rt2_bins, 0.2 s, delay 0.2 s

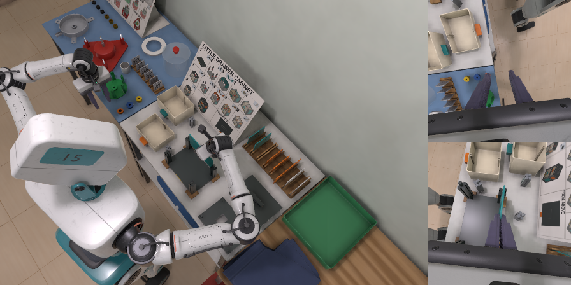R 497 -76 144, 9 45 -89, 98 -18 0, 3. L 350 340 247, 0 0 -100, -98 18 0, 44. Base. Camera 30 -464 1402, 37 26 -89, 65 -76 5

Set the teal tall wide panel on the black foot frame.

0 128 128 113 128 128 128 255 128 128 128 128 128 128 167 128 128 128
